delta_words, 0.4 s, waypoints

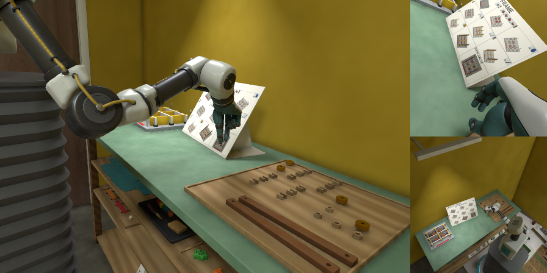R 64 228 812, 4 100 3, 30 -4 95, 18, tips 15 30 124, 24 63 125, 6 63 126, -10 40 66, -22 39 59. Base. Camera 1126, 1 27 96, 100 -5 0

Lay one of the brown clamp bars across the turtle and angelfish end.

R away 1 tipaway 0 open 1t500500500m500500500r500500500l500500500 B497496490
